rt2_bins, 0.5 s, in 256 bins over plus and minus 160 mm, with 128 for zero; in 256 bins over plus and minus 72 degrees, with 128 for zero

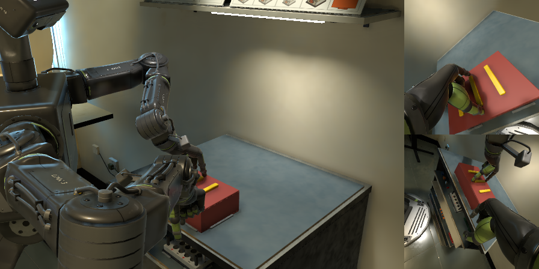R 322 -145 105, 1 0 -100, 37 93 0, 24, tips 15 20 124, 15 74 125, 7 44 74, -10 40 66, -22 39 60. L 394 86 91, 1 0 -100, -87 -50 -1, 64, tips 16 6 124, 15 -102 125, 7 -45 63, -10 -43 56, -22 -42 51. Base. Camera 202 -884 640, 21 90 -38, 97 -24 -2

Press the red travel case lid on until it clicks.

0 128 128 128 128 128 128 193 128 128 128 128 128 128 128 128 128 128 128 128 128 128 128 121 142 180 128 128 128 68 127 132 127 128 126 127 128 129 136 128 129 134 128 129 133 128 128 128
